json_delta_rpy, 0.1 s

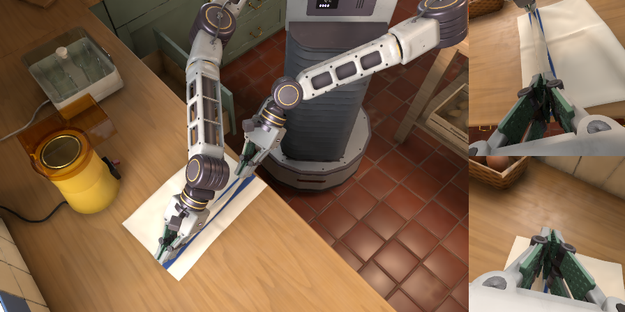R 913 -438 49, 59 -43 -68, -59 -81 0, 3. L 679 -270 50, 60 -43 -68, -59 -81 -1, 3. Camera 1157 -202 907, -52 -10 -85, -9 99 -6

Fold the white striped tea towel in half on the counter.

{"right": {"position": {"x": 0.4, "y": 1.4, "z": -0.4}, "grip": 0.05}, "left": {"position": {"x": 0.6, "y": 0.9, "z": 0.1}, "grip": 0.05}}
